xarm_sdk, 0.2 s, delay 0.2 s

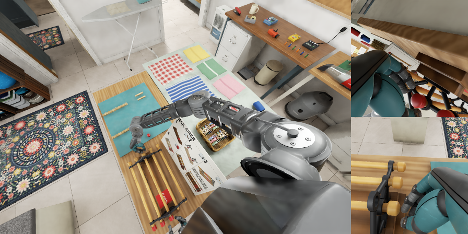R 442 4 947, -54 -6 -84, 49 79 -37, 5, tips 15 37 124, 23 57 125, 6 57 125, -10 40 66. L 41 145 940, 96 -22 18, 13 90 41, 35, tips 15 -22 124, 23 -72 125, 6 -72 125, -10 -40 66. Base. Camera 201 -45 1734, 28 -31 -91, -74 -67 0
right.set_servo_cartesian([441.7, 4.4, 947.0, -156.2, -23.4, 138.3])
right.set_gripper_position(46)
right.move_thumb(14.8, 36.8, 124.2)
right.move_index(23.3, 56.9, 125.2)
right.move_middle(6.4, 57.0, 125.4)
right.move_ring(-9.9, 40.0, 66.2)
left.set_servo_cartesian([40.7, 144.9, 940.4, 66.7, 63.5, 56.2])
left.set_gripper_position(308)
left.move_thumb(14.6, -22.0, 124.0)
left.move_index(23.2, -71.7, 125.0)
left.move_middle(6.3, -71.8, 124.9)
left.move_ring(-10.0, -40.2, 65.9)
base.move(0.0, 0.0, 0.0)

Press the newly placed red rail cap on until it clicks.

right.set_servo_cartesian([441.7, 4.2, 947.0, -156.2, -23.4, 138.3])
right.set_gripper_position(47)
right.move_thumb(14.9, 36.8, 124.3)
right.move_index(23.2, 57.0, 125.2)
right.move_middle(6.3, 57.0, 124.9)
right.move_ring(-9.9, 39.9, 66.7)
left.set_servo_cartesian([34.5, 147.4, 940.5, 66.6, 63.5, 56.3])
left.set_gripper_position(309)
left.move_thumb(14.4, -22.2, 124.0)
left.move_index(23.3, -71.8, 125.0)
left.move_middle(5.5, -71.2, 124.7)
left.move_ring(-10.0, -40.3, 66.2)
base.move(0.1, 0.0, 0.0)
